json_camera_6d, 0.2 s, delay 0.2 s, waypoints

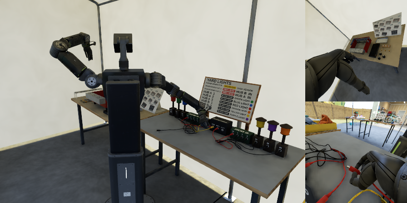R 460 215 1667, 51 86 -3, -46 25 -85, 3, tips 14 26 90, 15 47 91, 6 37 55, -9 35 49, -18 34 45. L -529 -359 1736, 0 96 28, 8 28 -96, 81, tips 13 10 103, 18 -89 104, 3 -90 105, -11 -90 102, -24 -88 86. Base. Camera 1570, 0 -96 -28
{"right": {"position": [0.460, 0.215, 1.667], "rotation": [0.726, -0.445, -0.524, -0.463, 0.247, -0.851], "gripper": 0.003, "thumb": [0.014, 0.026, 0.090], "index": [0.015, 0.047, 0.091], "middle": [0.006, 0.037, 0.055], "ring": [-0.009, 0.035, 0.049], "little": [-0.018, 0.034, 0.045]}, "left": {"position": [-0.529, -0.359, 1.736], "rotation": [0.997, -0.025, 0.079, 0.083, 0.279, -0.957], "gripper": 0.081, "thumb": [0.013, 0.010, 0.103], "index": [0.018, -0.089, 0.104], "middle": [0.003, -0.090, 0.105], "ring": [-0.011, -0.090, 0.102], "little": [-0.024, -0.088, 0.086]}, "base": [0.000, 0.000, 0.000]}

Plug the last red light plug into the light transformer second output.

{"right": {"position": [0.468, 0.217, 1.659], "rotation": [0.726, -0.445, -0.524, -0.463, 0.247, -0.851], "gripper": 0.000, "thumb": [0.015, 0.030, 0.088], "index": [0.016, 0.044, 0.089], "middle": [0.006, 0.037, 0.055], "ring": [-0.009, 0.035, 0.049], "little": [-0.018, 0.035, 0.044]}, "left": {"position": [-0.530, -0.359, 1.736], "rotation": [0.997, -0.025, 0.079, 0.083, 0.280, -0.956], "gripper": 0.081, "thumb": [0.013, 0.010, 0.103], "index": [0.018, -0.089, 0.104], "middle": [0.003, -0.090, 0.105], "ring": [-0.011, -0.090, 0.102], "little": [-0.024, -0.088, 0.086]}, "base": [-0.001, -0.001, 0.000]}
